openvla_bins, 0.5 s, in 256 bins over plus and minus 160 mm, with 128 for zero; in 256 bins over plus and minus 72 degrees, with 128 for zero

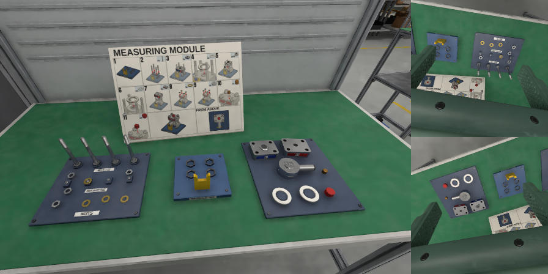R 110 -109 103, 0 75 67, -100 0 0, 110. L -162 -94 88, 0 75 67, -100 0 0, 110. Base. Camera 438, 0 -75 -67

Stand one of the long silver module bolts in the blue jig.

128 128 128 128 128 128 255 128 128 128 128 128 128 255 161 122 128
